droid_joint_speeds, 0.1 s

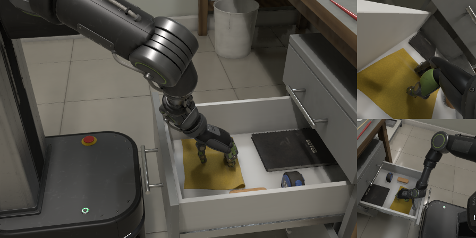R joints 72 34 45 97 8 50 -58, 421 -84 17, -1 0 -100, 100 -3 -1, 50, tips 16 17 113, 24 82 114, 6 85 115, -11 83 111, -28 82 97. Torso joints 468. Camera 209 -893 752, 11 80 -59, 99 -14 -1

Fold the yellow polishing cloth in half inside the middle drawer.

[0.00, 0.00, 0.00, 0.00, 0.00, 0.00, 0.00, 0.47, 0.000, 0.032, -0.005, 0.000, -0.015, -0.001, 0.000, 0.017, -0.006, 0.000, -0.012, 0.000, 0.001, -0.013, 0.006, 0.000]
